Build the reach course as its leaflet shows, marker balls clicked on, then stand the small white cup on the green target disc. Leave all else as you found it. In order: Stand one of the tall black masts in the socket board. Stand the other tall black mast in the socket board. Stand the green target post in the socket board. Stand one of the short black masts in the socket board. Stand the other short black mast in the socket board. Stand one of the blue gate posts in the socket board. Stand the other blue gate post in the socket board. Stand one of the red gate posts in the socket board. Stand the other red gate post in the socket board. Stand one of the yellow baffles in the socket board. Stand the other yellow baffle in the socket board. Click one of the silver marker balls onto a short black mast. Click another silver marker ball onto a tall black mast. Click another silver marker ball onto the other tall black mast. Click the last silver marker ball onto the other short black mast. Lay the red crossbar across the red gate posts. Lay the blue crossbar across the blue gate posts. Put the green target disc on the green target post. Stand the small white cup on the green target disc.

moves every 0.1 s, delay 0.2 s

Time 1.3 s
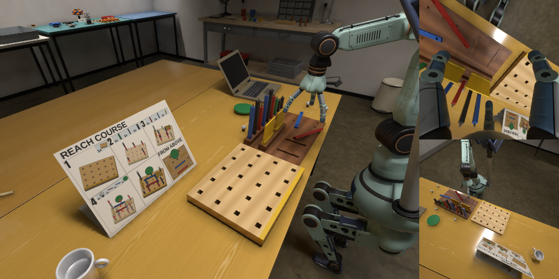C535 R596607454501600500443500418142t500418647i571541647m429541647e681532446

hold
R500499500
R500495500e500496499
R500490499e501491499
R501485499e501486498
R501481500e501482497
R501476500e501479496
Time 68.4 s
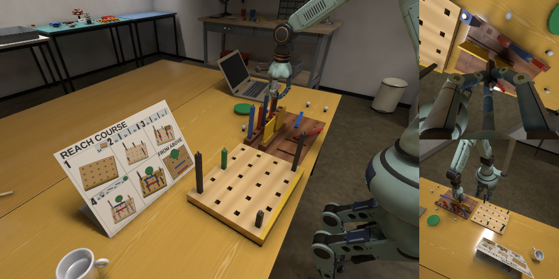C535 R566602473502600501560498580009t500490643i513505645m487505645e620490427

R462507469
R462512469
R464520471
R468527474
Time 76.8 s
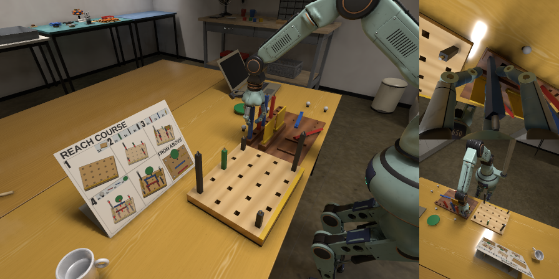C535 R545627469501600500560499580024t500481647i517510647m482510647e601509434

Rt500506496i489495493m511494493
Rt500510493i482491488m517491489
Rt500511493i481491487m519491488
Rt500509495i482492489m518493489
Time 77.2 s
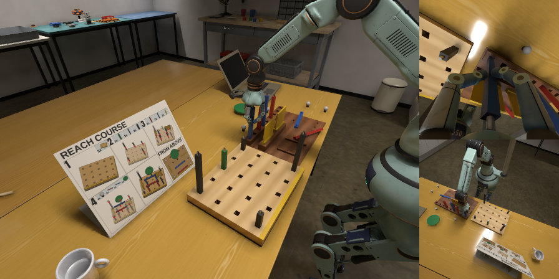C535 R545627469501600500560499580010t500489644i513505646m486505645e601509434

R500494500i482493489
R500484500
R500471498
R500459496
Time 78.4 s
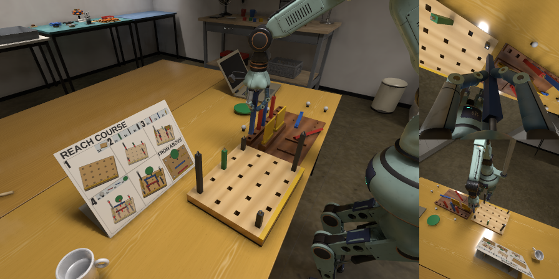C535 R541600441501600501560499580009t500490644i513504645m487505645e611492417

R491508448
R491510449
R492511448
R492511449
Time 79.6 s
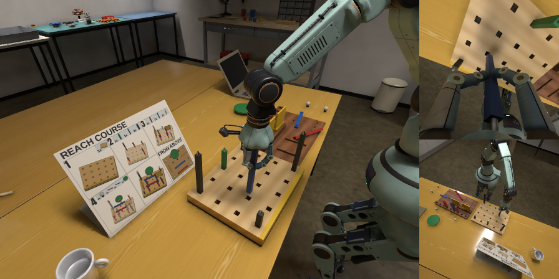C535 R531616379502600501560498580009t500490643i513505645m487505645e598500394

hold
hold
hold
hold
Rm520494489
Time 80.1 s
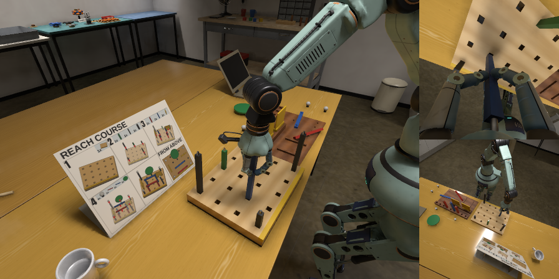C535 R531618378501600501559498580009t500490643i513505645m487505645e597501393

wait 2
R500500501
R500501501
R500502502
R500503502501500499500
R500504501
R499504500
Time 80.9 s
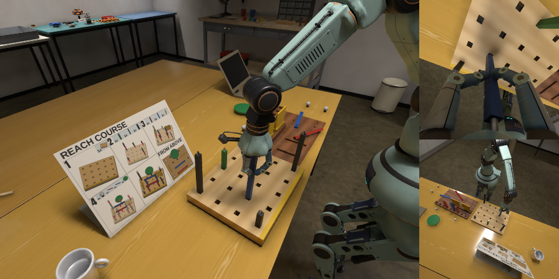C535 R531618379502600501559498580009t500490643i513505645m487505645e596501393

R500505500t500507497
R500505500
R500505500i479495488
R500505500m520495488
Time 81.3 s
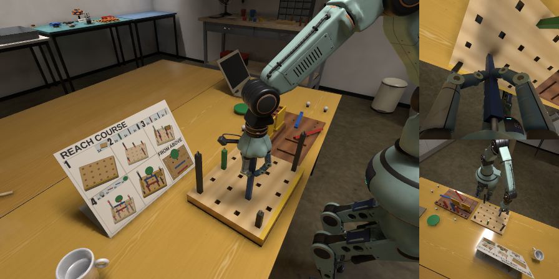C535 R531620379502600502559497580009t500490643i513505645m487505645e596502393

R500505500
R500505501i479495488
R500505501
R500505500
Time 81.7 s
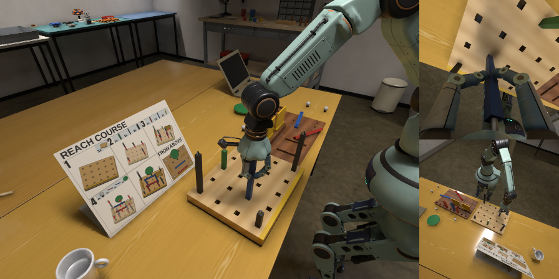C535 R531622379502600502559497580009t500491644i513505645m487506645e595503393

R500505500
R500506500m521494488
R500506500
R500505500i479495488
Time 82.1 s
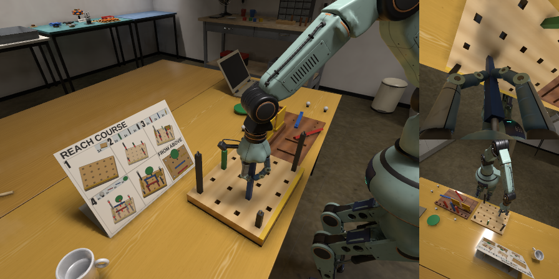C535 R531625379502600502559497580009t500491644i513505645m487506645e593505393

R500504500
R500505500t500506497
R500504500
Rm521495489
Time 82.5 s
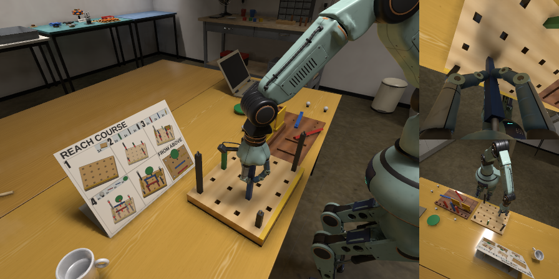C535 R531627379502600502559497580009t500491644i513505645m487506645e593506393

R500500500
hold
Rm521494488
hold
Rt500505497
hold
Rt500503499i489497495m511497495
Rt500501500i499500500m501500500
Rt500498500i502501500m498501500
Rt500496500i503502500m497502500
Rt500489501i506505500m494505500
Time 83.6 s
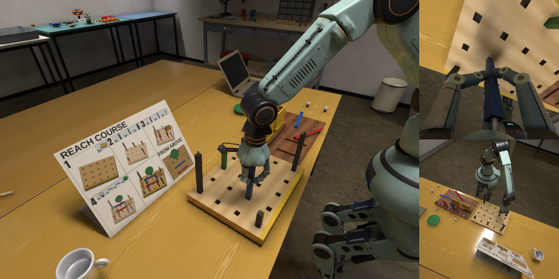C535 R531627379502600502559497580011t500490644i513506646m486506645e592506393

Rt500489502i507506501m492506501
Rt500491502i505504501m496504501
hold
R500495500
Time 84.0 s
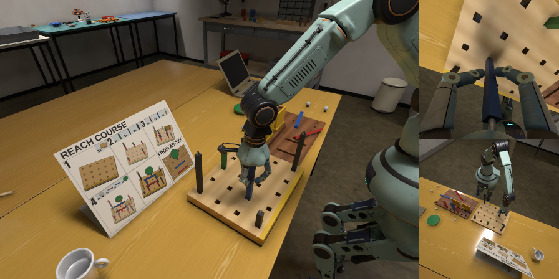C535 R531627379502600502559497580029t500479645i520511646m479511646e592506393

R500485500
R501471500t500499500i500501500
R501459500
R502454504
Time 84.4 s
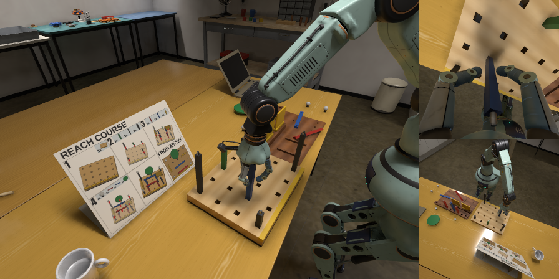C535 R531623379502600502559497580032t500476646i521512647m479512646e595502393

R504456512
R508467525
R512482540
R514491548
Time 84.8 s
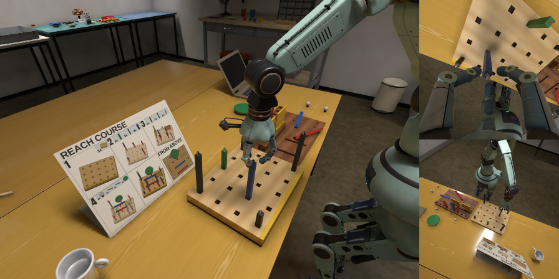C535 R532606381502600502559497580033t500476646i521512647m479512646e603496395

R515495551500500500500
R515496551
R516497551
R516498550
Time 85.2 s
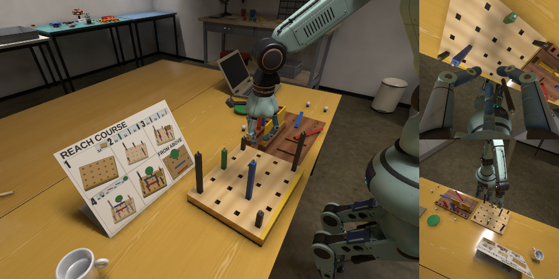C535 R538600404501600501559498580033t500476646i521512647m479512646e612489405

R515498550
R515498550500500500500
R515499550
R516499551
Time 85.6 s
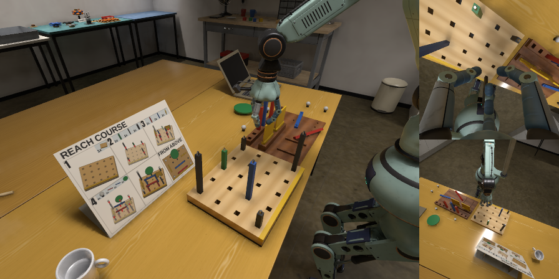C535 R544599424502600501559498580033t500476646i521512647m479512646e615488411

R516499551501500500500
R515499551
R515499550
R516500550
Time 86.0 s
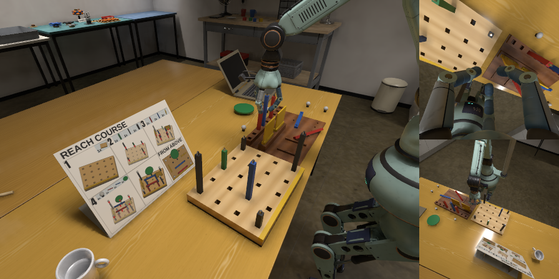C535 R552598449501600500560499580033t500476646i521512647m479512646e618489420

R516500551
R516501551500500501500
R516501551
R515502549
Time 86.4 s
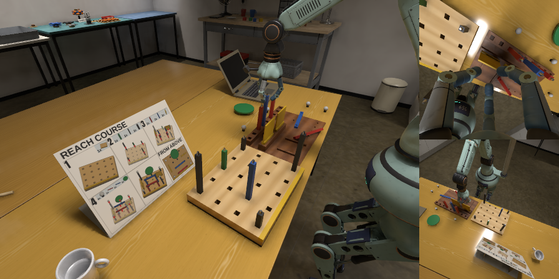C535 R557598469501600500560499580033t500476646i521512647m479512646e619491426

R514504548
R512508538
R507513523
R503512510
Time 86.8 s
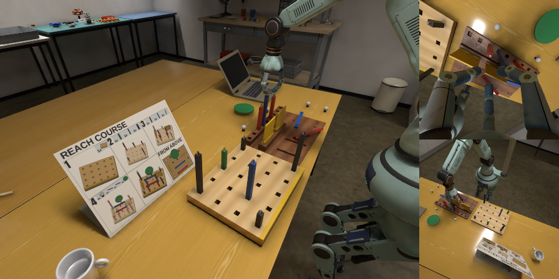C535 R565599493500600499560501580033t500476646i521512647m479512646e618497439

R501506503
hold
hold
hold
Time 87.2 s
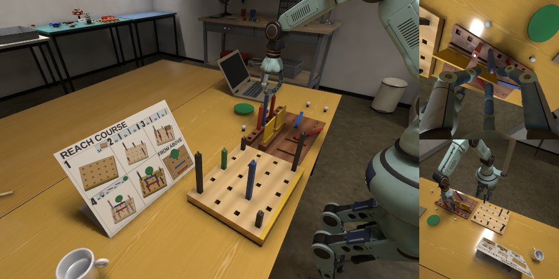C535 R566603497500600500560500580033t500476646i521512647m479512646e618499441

hold
R500507500
R500515499500500499500
R499521499
R499524500
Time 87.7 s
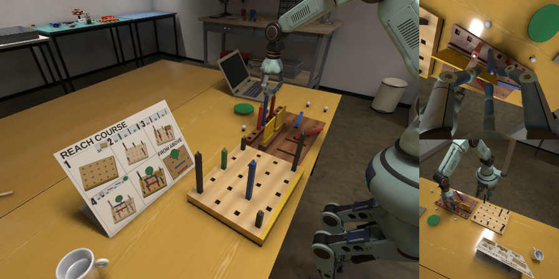C535 R566605497500600500560500580033t500476646i521512647m479512646e617499441

R500521500
R500516500
R500508500
hold
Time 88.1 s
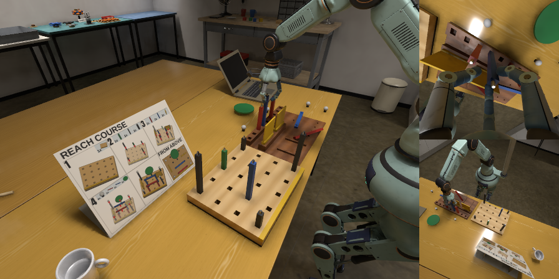C535 R566615497501600500560500580033t500476646i521512647m479512646e614503444

R500500500
hold
Rt500505500i495497500m505497500
Rt500511500i490494500m510494500
Rt500511500i490494500m510494500
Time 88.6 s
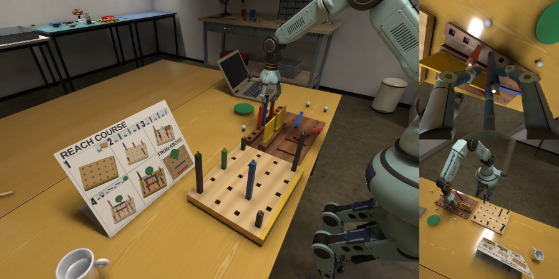C535 R566616497501600500560500580031t500477646i520512647m479512646e614504444

Rt500501500i497498499m503498499
Rt500504497i492495495m508496495
Rt500509495i485492490m515493491
Rt500513493i480490487m519491488
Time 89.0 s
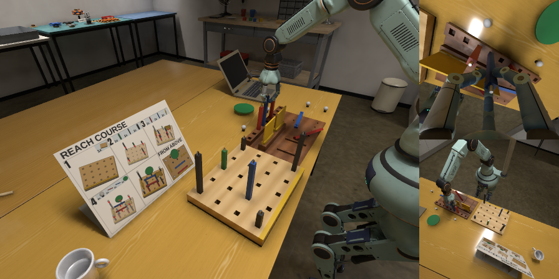C535 R566616497501600500560499580016t500484646i515507647m485507647e614504444

Ri481492489
R500498500t500508495
R500490500
R501480500
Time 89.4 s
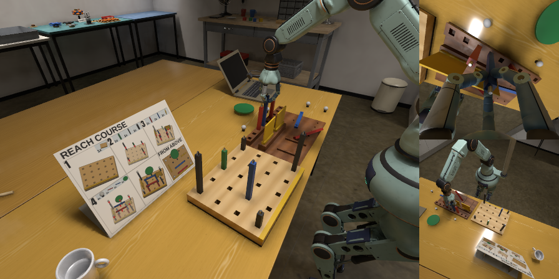C535 R566616497501600500560499580010t500489643i513505645m487505645e614504444

R501467499t500508496
R501456498i481493489m518493490
R501451495
R502451489
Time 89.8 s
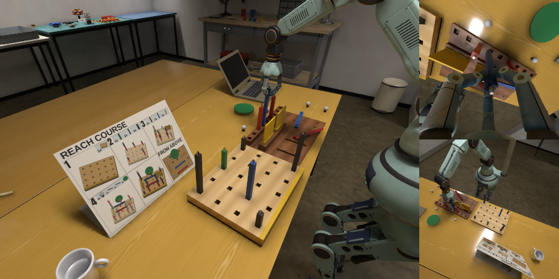C535 R566602497501600500560499580010t500489643i513504645m487505645e618498440

R504456481
R507461472
R509473462
R510485454
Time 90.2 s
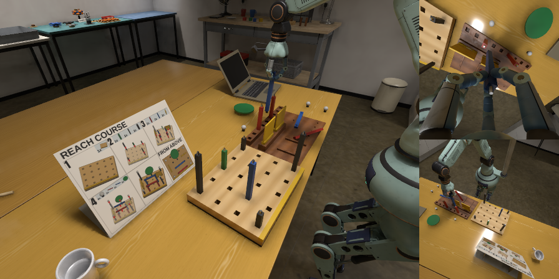C535 R567584491500600501560499580010t500489643i513504645m487505645e623491433

R510498452
R509506451
R505509450
R501509449i481494489
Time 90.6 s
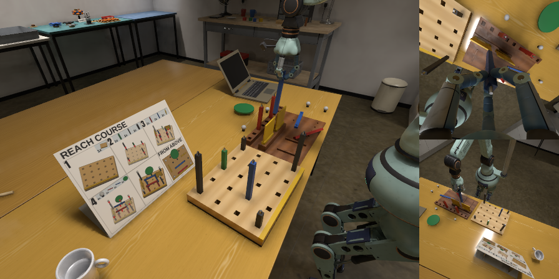C535 R572579471501600501560499580010t500489643i513504645m487505645e632482420

R496509450
R492509451
R487509452
R482509453
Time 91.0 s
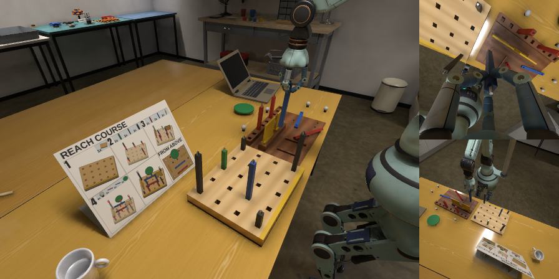C535 R572584448501600501560499580010t500489643i513505645m487505645e638478412

R479510455500500500500
R476511455
R475514457t500507496i480495489m519494489
R476519460
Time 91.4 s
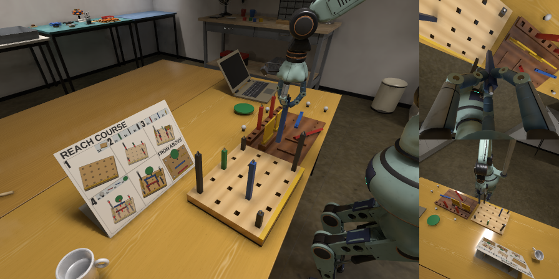C535 R564588428501600502559497580010t500489643i513505645m487505645e636478409

R479528467
R484533475
R491531485
R497524495
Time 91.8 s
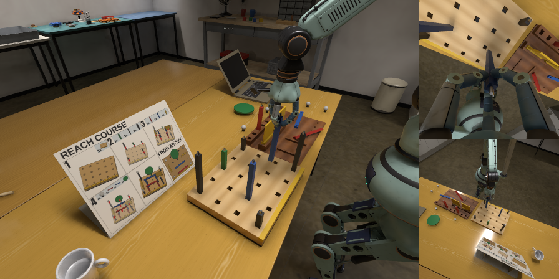C535 R555600410502600502559497580010t500490643i513505645m487505645e622483406

R499513500
hold
hold
hold
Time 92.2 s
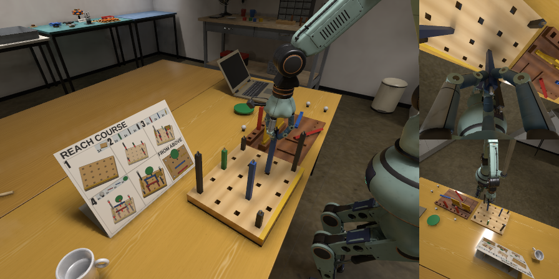C535 R554606409501600501559498580010t500490643i513505645m487505645e618486406

hold
hold
Rm520495489
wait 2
R500501500
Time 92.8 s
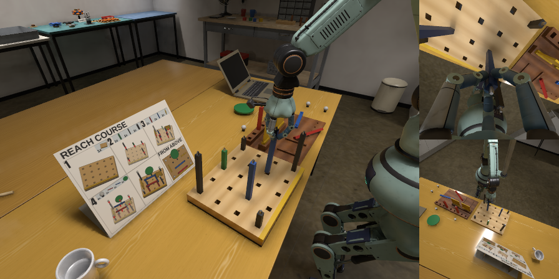C535 R554606409501600501559498580010t500490643i513505645m487505645e618486406

R499503500501501498500
R499505499t500506497
R499505499
R500505500
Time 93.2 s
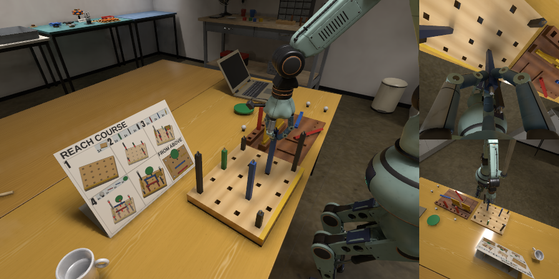C535 R554607409503600502560496580010t500490643i513505645m487506645e617486406

R501505501i480495489
R500506500
R500506500
R500505500
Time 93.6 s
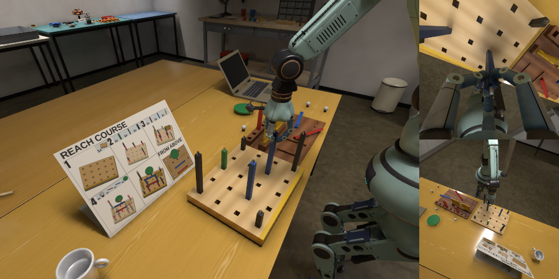C535 R554610409503600502560496580010t500490643i513505645m487506645e615487406

R500505500
R500505500
R500505500i479496489
R500505500
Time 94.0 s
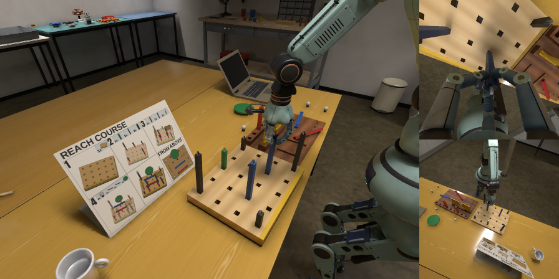C535 R554612409503600502560496580010t500490643i513505645m487506645e614488406

R500505500
R500505500
R500505500
R500505500
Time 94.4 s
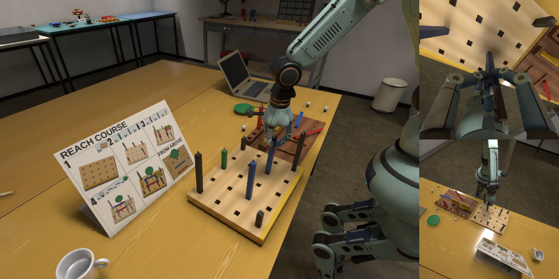C535 R554614409503600502560496580010t500490643i513505645m487506645e613489406

R500505500m521495488
R500504500
Rm520495489
R500500500
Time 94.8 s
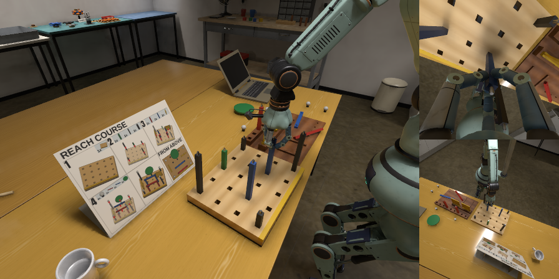C535 R554616409503600502560497580010t500490643i513505645m487506645e611490407

hold
Ri479495488m521495488
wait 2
Rm520495489
Rt500503499i488497495m512497495
Rt500501500i499500500m501500500
Rt500498500i502501500m499501500
Rt500496500i503502500m497502500
Rt500492501i505504500m495504500
Rt500491502i506506501m493505501
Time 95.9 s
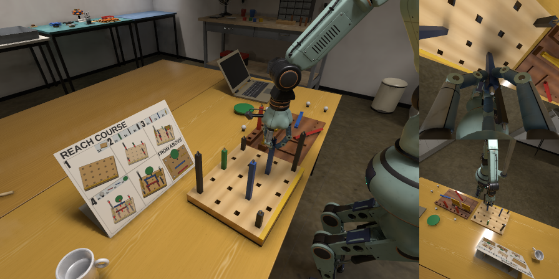C535 R554616409503600502560496580014t500488643i515506646m485507645e611490407

Rt500492502m495504501
Rt500494502
R500496500
R500487500
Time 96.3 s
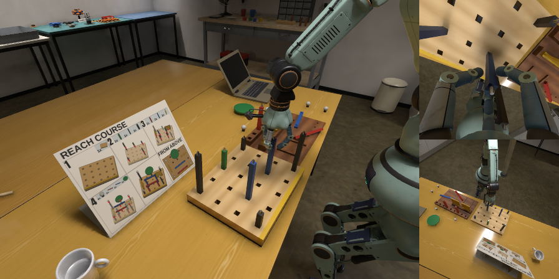C535 R554616409503600502560496580030t500478645i521512646m479511646e611490407

R501477502
R501467506
R502469518
R502482534
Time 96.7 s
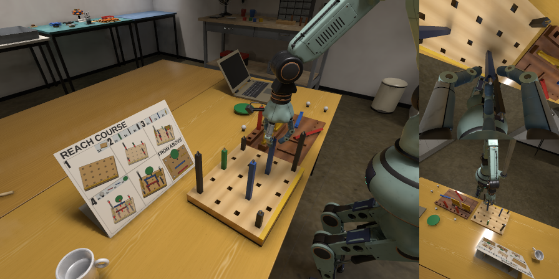C535 R554609409503600502560497580032t500476646i521512646m479512646e615488406

R502494546499499500500
R503500550
R504502550
R504503549
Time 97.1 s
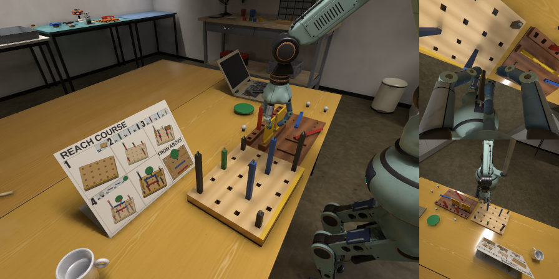C535 R554602425502600501559498580032t500476646i521512646m479512646e620485410

R503504549501500501500
R503505549
R504505549
R504505549
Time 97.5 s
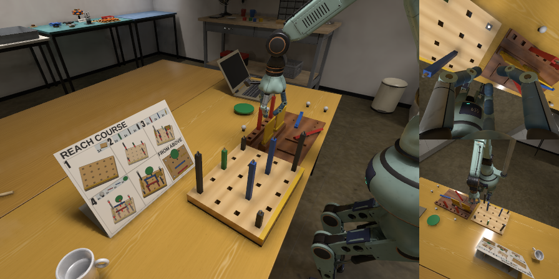C535 R556604450502600500560499580032t500476646i521512646m479512646e618489420

R504506549500499501500
R503507549
R503508548
R503510545
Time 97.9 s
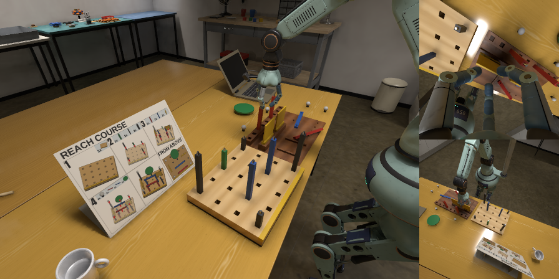C535 R557606469501600500559500581032t500476646i521512646m479512646e616493427

R503512536
R502515521
R501514509
hold
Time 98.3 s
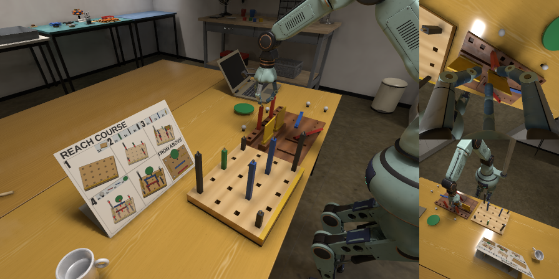C535 R558611487501600500559500581032t500476646i521512646m479512646e613500437

hold
hold
hold
hold
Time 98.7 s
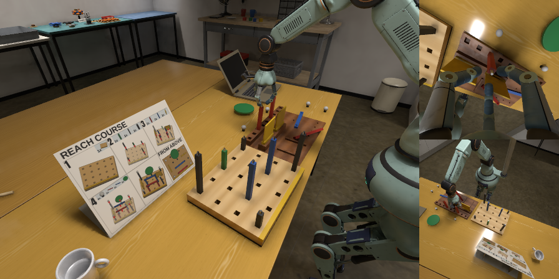C535 R558613488501600500559500581032t500476646i521512646m479512646e612502439

R500509500
R500518500
R500525500
R499528500
R500530500
